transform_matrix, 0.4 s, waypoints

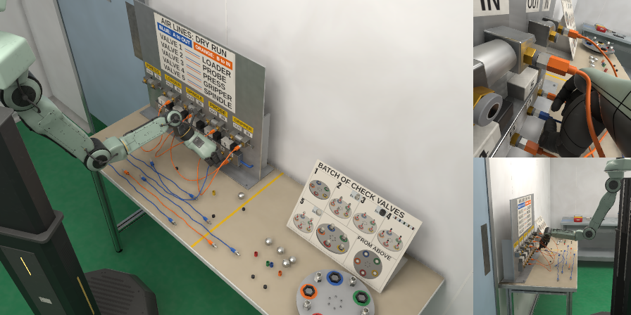R 508 -465 70, 30 -23 -93, -51 -86 5, 8, tips 23 37 129, 24 75 130, 8 53 90, -13 48 80. Base. Camera -844 -903 1464, 69 18 -70, 25 -97 0
matrix: 0.806 -0.512 0.297 0.508 -0.459 -0.857 -0.233 -0.465 0.374 0.052 -0.926 0.070; gripper: 0.008; thumb: 0.023 0.037 0.129; index: 0.024 0.075 0.130; middle: 0.008 0.053 0.090; ring: -0.013 0.048 0.080
base: 0.000 0.000 0.000

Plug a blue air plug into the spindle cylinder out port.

matrix: 0.856 -0.422 0.297 0.457 -0.385 -0.906 -0.176 -0.477 0.344 0.036 -0.938 0.116; gripper: 0.007; thumb: 0.022 0.036 0.128; index: 0.023 0.076 0.130; ring: -0.013 0.049 0.080
